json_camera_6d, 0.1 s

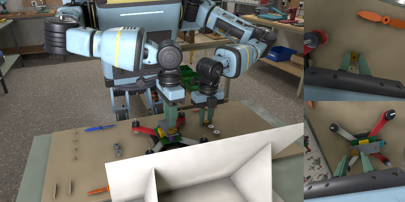R 57 55 770, 4 89 46, -32 -42 85, 36. L 207 74 940, 4 89 45, 96 -15 22, 22. Base. Camera 525, -4 -89 -45
{"right": {"position": [0.057, 0.055, 0.770], "rotation": [-0.946, 0.182, -0.268, -0.321, -0.421, 0.848], "gripper": 0.036}, "left": {"position": [0.207, 0.074, 0.940], "rotation": [-0.262, -0.429, 0.864, 0.964, -0.152, 0.217], "gripper": 0.022}, "base": [0.000, 0.000, 0.000]}

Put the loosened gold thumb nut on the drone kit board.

{"right": {"position": [0.058, 0.060, 0.772], "rotation": [-0.946, 0.182, -0.268, -0.321, -0.421, 0.848], "gripper": 0.036}, "left": {"position": [0.207, 0.074, 0.939], "rotation": [-0.263, -0.429, 0.864, 0.964, -0.153, 0.217], "gripper": 0.036}, "base": [0.000, 0.000, 0.000]}
